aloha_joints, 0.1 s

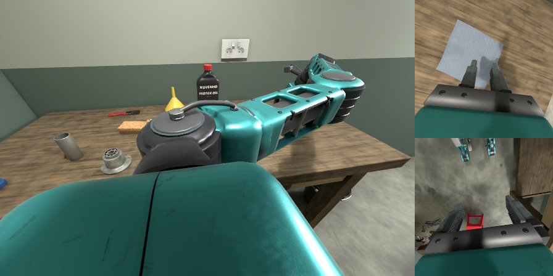R joints 102 14 -89 107 -77 90 -87, 346 16 969, 0 0 -100, 0 100 0, 94. L joints 93 15 88 41 71 71 48, 514 653 959, -3 48 -88, 98 17 6, 32. Torso joints 140. Camera 55 86 1230, 14 80 -59, 99 -17 0
[1.629, 0.259, 1.538, 0.710, 1.231, 1.234, 0.833, 0.34, 1.787, 0.242, -1.555, 1.865, -1.351, 1.573, -1.516, 1.00, 0.140]

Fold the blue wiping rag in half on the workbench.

[1.590, 0.343, 1.542, 0.549, 1.236, 1.173, 0.785, 0.34, 1.787, 0.242, -1.555, 1.865, -1.351, 1.573, -1.516, 1.00, 0.140]
